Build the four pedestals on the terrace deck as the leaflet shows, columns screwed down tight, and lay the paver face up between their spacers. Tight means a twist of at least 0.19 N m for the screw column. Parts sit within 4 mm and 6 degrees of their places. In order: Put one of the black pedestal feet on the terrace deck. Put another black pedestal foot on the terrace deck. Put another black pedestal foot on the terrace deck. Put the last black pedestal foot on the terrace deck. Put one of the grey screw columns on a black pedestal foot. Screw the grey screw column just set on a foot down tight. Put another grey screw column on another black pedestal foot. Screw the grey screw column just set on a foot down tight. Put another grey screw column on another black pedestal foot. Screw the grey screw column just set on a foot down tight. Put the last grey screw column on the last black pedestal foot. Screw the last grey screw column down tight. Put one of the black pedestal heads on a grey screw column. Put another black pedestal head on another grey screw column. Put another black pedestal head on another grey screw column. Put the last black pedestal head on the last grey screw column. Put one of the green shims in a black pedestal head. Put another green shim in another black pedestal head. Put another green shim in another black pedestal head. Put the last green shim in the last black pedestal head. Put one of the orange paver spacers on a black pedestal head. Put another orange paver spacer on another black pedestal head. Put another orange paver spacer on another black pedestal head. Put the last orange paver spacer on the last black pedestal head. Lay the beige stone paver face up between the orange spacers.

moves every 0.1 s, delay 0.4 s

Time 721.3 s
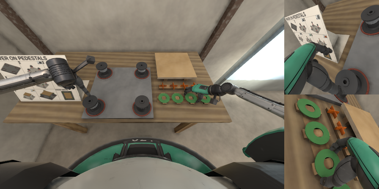C558 R585642337500600500430499572073t515502624i524589625m506590625r490542557l479541552e620554250 L420598327500600500576500435096t515512623i524396625m506394625r490460566l478460559e373537259 E500555

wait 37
R500499500
R500497500
R500495500
R501493500
R501491500
R500490500
R499490500
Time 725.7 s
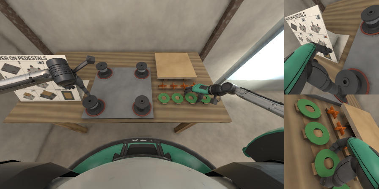C558 R585641337500600500430499572073t515502624i524589625m506590625r490542556l478542551e620554250 L420598327500600500576500435096t515512623i524396625m506394625r490460566l478460559e373537259 E500555

R500492500
R500495500
R500497500
R500498500
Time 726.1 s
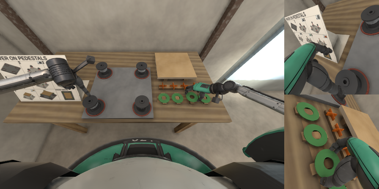C558 R585637337500600500430500572073t515502624i524589625m506590625r490542556l478542551e621552249 L420598327500600500576500435096t515512623i524396625m506394625r490460566l478460559e373537259 E500555

hold
hold
hold
hold
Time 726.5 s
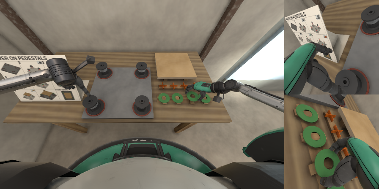C558 R585635337500600500430500572073t515502624i524589625m506590625r490542556l478542551e622550249 L420598327500600500576500435096t515512623i524396625m506394625r490460566l478460559e373537259 E500555

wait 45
R500497500
R500494500
R500488500
R500482500
R499476500
R496473501
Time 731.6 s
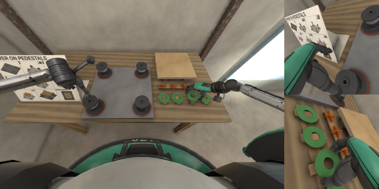C558 R585635337500600500430499572073t515502624i524589625m506590625r490542556l478542551e622550249 L420598327500600500576500435096t515512623i524396625m506394625r490460566l478460559e373537259 E500555

R489475506
R482480512
R475487516
R470491519
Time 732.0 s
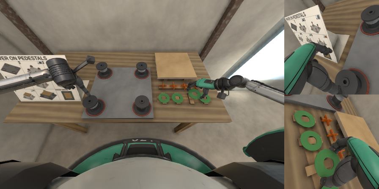C558 R584626337500600500430499572073t515502624i524589625m506590625r490542556l478542551e623546248 L420598327500600500576500435096t515512623i524396625m506394625r490460566l478460559e373537259 E500555

R467493521
R466493521
R466493522e484518525
R467493523500500500500
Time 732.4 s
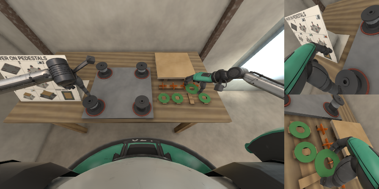C558 R576619343500600500430500572073t515502624i524589625m506590625r490542556l478542551e623547250 L420598327500600500576500435096t515512623i524396625m506394625r490460566l478460559e373537259 E500555

R467493522
R467495521
R468494521
R469494521
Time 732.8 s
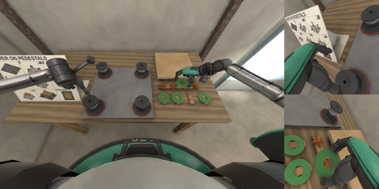C558 R562616352500600500430500572073t515502624i524589625m506590625r490542556l478542551e617557260 L420598327500600500576500435096t515512623i524396625m506394625r490460566l478460559e373537259 E500555

R469493522
R468493522
R468493521
R468493521
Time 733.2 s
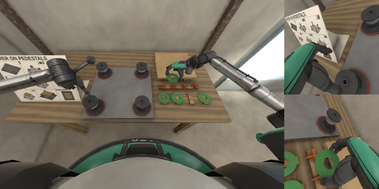C558 R548614362499600499430500571073t515502624i524589625m506590625r490542556l478542551e608563271 L420598327500600500576500435096t515512623i524396625m506394625r490460566l478460559e373537259 E500555

R467492521
R467493521
R468494521
R468496520
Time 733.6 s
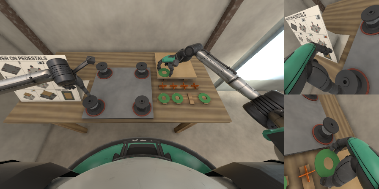C558 R534611371499600499430500571073t515502624i524589625m506590625r490542556l478542551e597565282 L420598327500600500576500435096t515512623i524396625m506394625r490460566l478460559e373537259 E500555

R468498520
R468499521
R468501521
R468503520
